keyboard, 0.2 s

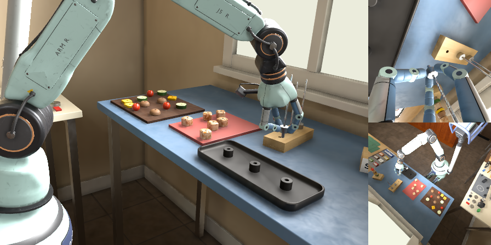R 267 317 833, 31 92 23, 76 -39 53, 21, tips 0 -16 133, 17 9 148, -18 9 148. Base. Camera 405, 1 35 94, 100 -3 0

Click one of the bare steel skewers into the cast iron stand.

> a10 s48 x15
